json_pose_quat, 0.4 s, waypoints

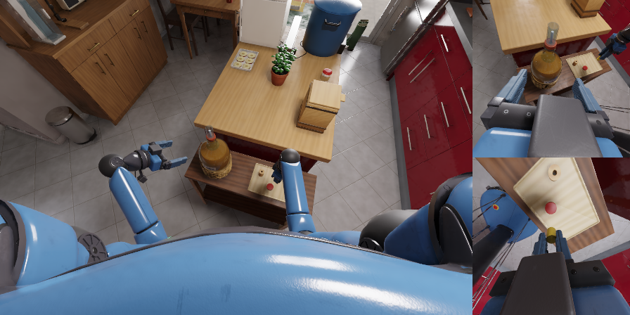R 421 -228 903, 0 0 -100, 69 -72 0, 20. L 469 223 1124, 53 -63 -57, -77 -64 0, 94. Camera 95 -3 1752, 47 -2 -88, -4 -100 0
{"right": {"position": [0.421, -0.228, 0.903], "rotation": [0.002, 0.928, 0.374, 0.000], "gripper": 0.020}, "left": {"position": [0.469, 0.223, 1.124], "rotation": [0.194, 0.804, -0.375, 0.419], "gripper": 0.094}}

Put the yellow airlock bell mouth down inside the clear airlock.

{"right": {"position": [0.500, -0.137, 1.004], "rotation": [0.000, 0.927, 0.374, -0.001], "gripper": 0.017}, "left": {"position": [0.469, 0.224, 1.124]}}
